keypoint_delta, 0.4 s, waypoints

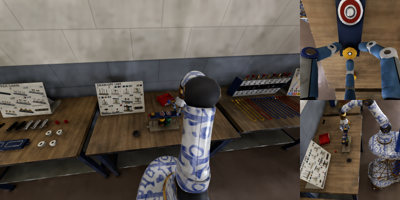R 216 584 499, 0 100 0, 39 0 92, 40, tips 0 -28 147, 24 14 146, -25 14 147. Base. Camera 1622, 0 68 73, 100 0 0

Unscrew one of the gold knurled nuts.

R500500501470500537530501459t500501499i501499500m500500499 B500500500
